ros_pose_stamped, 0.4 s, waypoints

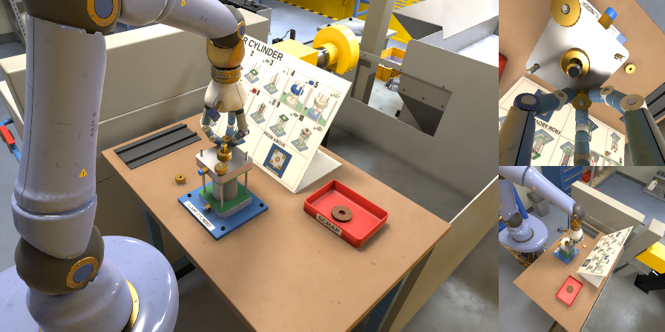R 472 92 163, 0 0 -100, -1 100 0, 20, tips 0 -18 145, 15 9 145, -15 9 145. Base. Camera 1 -407 646, 57 52 -64, 69 -72 3
pose: {position: {x: 0.4716, y: 0.0925, z: 0.1626}, orientation: {x: -0.007, y: 1.000, z: 0.000, w: 0.001}}
gripper: {position: 0.0196}
thumb: {thumb_x: 0.0000, thumb_y: -0.0183, thumb_z: 0.1449}
index: {index_x: 0.0152, index_y: 0.0093, index_z: 0.1452}
middle: {middle_x: -0.0150, middle_y: 0.0087, middle_z: 0.1454}
base: {forward: 0.0000, left: 0.0000, turn_left: 0.000}

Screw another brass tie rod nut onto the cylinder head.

pose: {position: {x: 0.4711, y: 0.0918, z: 0.1643}, orientation: {x: 0.187, y: 0.982, z: 0.000, w: 0.001}}
gripper: {position: 0.0051}
thumb: {thumb_x: 0.0000, thumb_y: 0.0022, thumb_z: 0.1334}
index: {index_x: -0.0108, index_y: -0.0076, index_z: 0.1262}
middle: {middle_x: 0.0120, middle_y: -0.0073, middle_z: 0.1264}
